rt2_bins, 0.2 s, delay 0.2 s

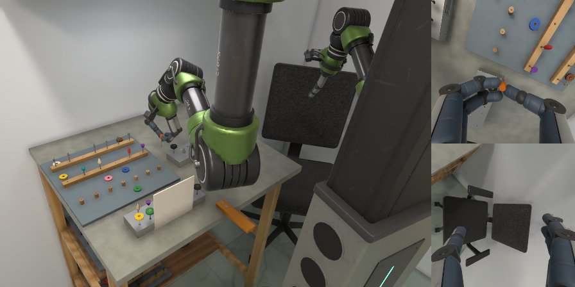R 430 -311 260, 73 -20 -65, 61 -23 76, 126, tips 0 -75 146, 12 74 147, -12 74 147. L 458 209 91, 0 0 -100, 82 57 0, 1, tips 0 8 130, 12 -12 131, -12 -7 130. Base. Camera -324 471 629, 72 -42 -55, -45 -89 9

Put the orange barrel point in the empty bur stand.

0 128 128 128 128 128 128 0 128 128 128 128 128 128 128 128 128 126 109 120 128 128 128 255 128 128 128 128 128 128 128 128 128 128 128 128
